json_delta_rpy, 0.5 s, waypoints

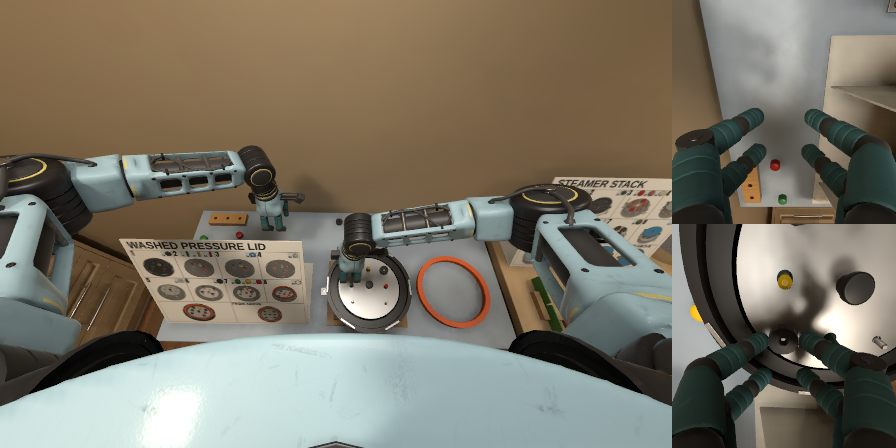R 332 -31 93, -1 8 -100, -100 -7 0, 25, tips 19 -20 131, 19 20 131, -19 19 131, -19 -19 131. L 460 171 156, 0 0 -100, -100 3 0, 34, tips 18 25 131, 19 -25 131, -19 -25 131, -19 25 131. Base. Head 0 60. Camera 121 1 730, 49 0 -87, 0 -100 0

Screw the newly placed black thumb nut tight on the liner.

{"right": {"position": {"x": 8.1, "y": -0.3, "z": -2.0}, "rotation": {"roll": -0.1, "pitch": 0.1, "yaw": -25.6}, "grip": 0.03, "thumb": {"thumb_x": 0.0, "thumb_y": 23.4, "thumb_z": -11.0}, "index": {"index_x": 0.0, "index_y": -34.8, "index_z": -17.8}, "middle": {"middle_x": 0.0, "middle_y": -33.4, "middle_z": -18.1}, "ring": {"ring_x": 0.0, "ring_y": 34.8, "ring_z": -18.3}}, "left": {"position": {"x": -0.1, "y": -0.1, "z": 0.1}, "grip": 0.30, "thumb": {"thumb_x": 0.0, "thumb_y": 0.7, "thumb_z": 0.0}, "index": {"index_x": 0.0, "index_y": 0.1, "index_z": 0.1}, "middle": {"middle_x": 0.0, "middle_y": 0.4, "middle_z": 0.4}, "ring": {"ring_x": 0.0, "ring_y": -0.2, "ring_z": 0.1}}}
